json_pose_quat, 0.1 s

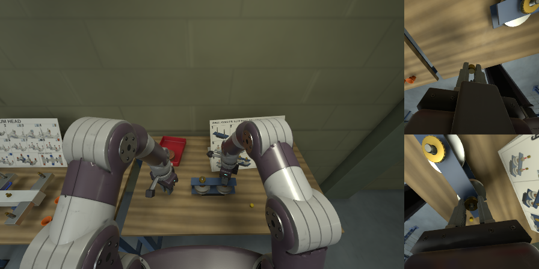R 452 -116 126, 0 0 -100, 94 -34 0, 29. L 375 141 174, 1 0 -100, -50 -87 0, 16. Base. Camera 25 0 835, 72 -1 -70, -1 -100 0
{"right": {"position": [0.452, -0.116, 0.126], "rotation": [0.001, -0.819, -0.574, 0.001], "gripper": 0.029}, "left": {"position": [0.375, 0.141, 0.174], "rotation": [0.000, 0.966, -0.258, 0.004], "gripper": 0.016}, "base": [0.000, 0.000, 0.000]}

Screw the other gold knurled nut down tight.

{"right": {"position": [0.452, -0.116, 0.127], "rotation": [0.000, -0.936, -0.352, -0.004], "gripper": 0.000}, "left": {"gripper": 0.001}}
